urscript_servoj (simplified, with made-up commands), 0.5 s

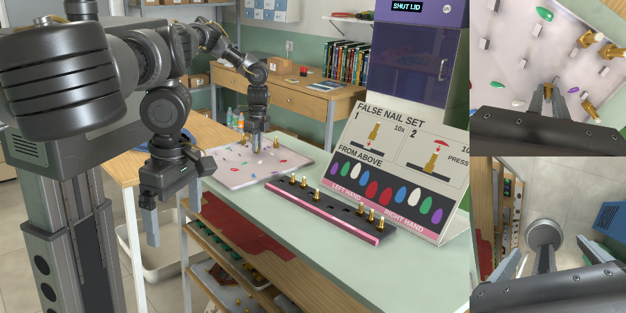R joints 104 20 -90 138 -84 12 -152, 362 -135 1097, 0 0 -100, 0 -100 0, 110. L joints 89 115 -123 95 -55 -2 58, 104 704 881, 0 0 -100, 19 98 0, 17. Torso joints 829. Base. Camera 754 -617 1489, -45 80 -40, 87 49 -1
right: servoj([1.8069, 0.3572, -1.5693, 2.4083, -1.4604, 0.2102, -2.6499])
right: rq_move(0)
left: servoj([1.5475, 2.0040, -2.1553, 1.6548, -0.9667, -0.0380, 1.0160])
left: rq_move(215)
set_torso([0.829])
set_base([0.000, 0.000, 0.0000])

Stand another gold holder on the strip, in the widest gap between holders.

right: servoj([1.8114, 0.3563, -1.5670, 2.4033, -1.4610, 0.2174, -2.6534])
left: servoj([1.4942, 1.9315, -1.8786, 1.8962, -1.2069, -0.0902, 1.2892])
left: rq_move(234)
set_torso([0.827])
set_base([0.000, 0.000, 0.0002])
